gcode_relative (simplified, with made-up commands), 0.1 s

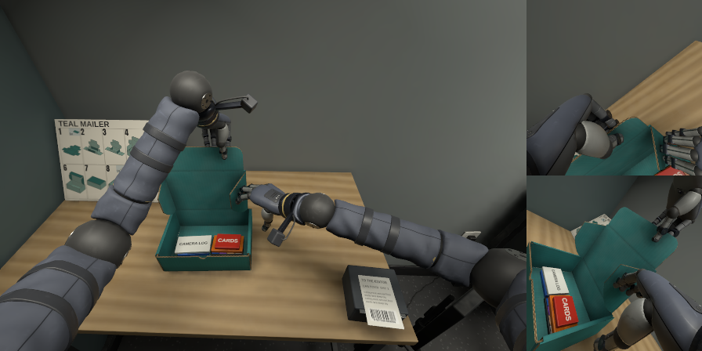R 575 44 1014, 27 33 -90, 58 69 43, 89, tips 15 -5 124, 21 98 125, 5 100 125, -12 98 122, -27 98 106. L 654 116 1161, -3 -2 -100, -100 6 2, 0, tips 15 -39 124, 21 -51 126, 2 -50 124, -13 -48 121, -28 -49 109. Base. Camera 135 2 1519, 77 2 -64, 3 -100 0

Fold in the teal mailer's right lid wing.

T1 G91 G1 X-0.3 Y-3.4 Z0.1 A-0.2 B-0.1 C0.4 S90.1
